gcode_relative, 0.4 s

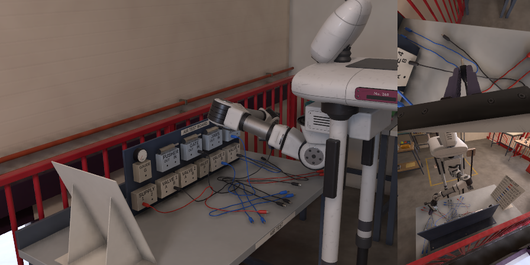R 647 -422 140, 27 -58 -77, -91 -42 0, 12. Base. Camera -361 1349 824, 61 -74 -29, -78 -62 -4

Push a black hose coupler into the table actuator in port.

G91 G1 X51.0 Y-5.2 Z18.3 A-0.5 B-0.1 C31.2 S0.0
